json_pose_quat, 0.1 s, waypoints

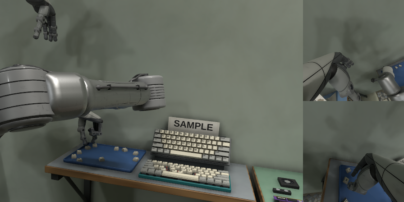R 669 -208 41, 0 0 -100, 75 -66 0, 10, tips 15 32 135, 16 69 136, 6 47 81, -11 44 71. L 584 -68 441, 0 0 -100, -100 0 0, 104, tips 9 10 133, 25 -112 135, 6 -113 135, -11 -113 131. Base. Camera -398 -496 407, 98 4 -17, 5 -100 6
{"right": {"position": [0.669, -0.208, 0.041], "rotation": [0.002, -0.910, -0.414, 0.001], "gripper": 0.010, "thumb": [0.015, 0.032, 0.135], "index": [0.016, 0.069, 0.136], "middle": [0.006, 0.047, 0.081], "ring": [-0.011, 0.044, 0.071]}, "left": {"position": [0.584, -0.068, 0.441], "rotation": [0.000, -0.707, 0.707, 0.001], "gripper": 0.104, "thumb": [0.009, 0.010, 0.133], "index": [0.025, -0.112, 0.135], "middle": [0.006, -0.113, 0.135], "ring": [-0.011, -0.113, 0.131]}, "base": [0.000, 0.000, 0.000]}

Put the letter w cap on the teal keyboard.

{"right": {"position": [0.674, -0.204, 0.032], "thumb": [0.016, 0.032, 0.134], "index": [0.016, 0.070, 0.136], "middle": [0.006, 0.047, 0.080]}, "left": {"position": [0.584, -0.068, 0.442]}}
